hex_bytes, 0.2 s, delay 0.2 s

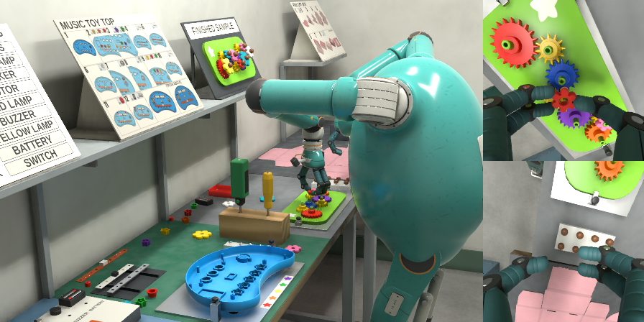R 351 553 2171, 0 100 0, -99 0 11, 34, tips 0 -26 130, 12 25 131, -12 24 131. L 206 619 1940, 0 100 0, -53 0 85, 22, tips 0 21 129, 12 -18 130, -12 -18 130. Base. Camera 677, -1 25 97, 100 3 0

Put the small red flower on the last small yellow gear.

800800800800800800BCC8008008008008008008008008007D87ED801800800800F29800800800800800800800800800800800800
